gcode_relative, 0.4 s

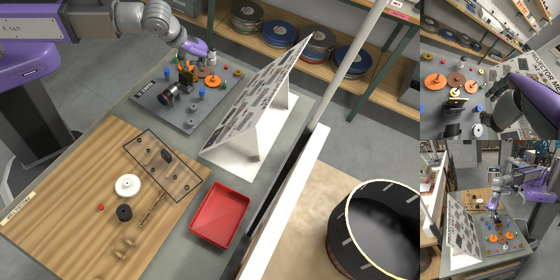R 432 542 159, 2 -3 -100, 24 97 -3, 30, tips 15 25 122, 23 70 123, 6 70 123, -9 32 78, -18 32 70. Base. Camera 1033 111 842, -42 37 -83, 59 80 6

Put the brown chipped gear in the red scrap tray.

G91 G1 X-51.9 Y66.1 Z-29.9 A1.1 B1.0 C-6.4 S29.6
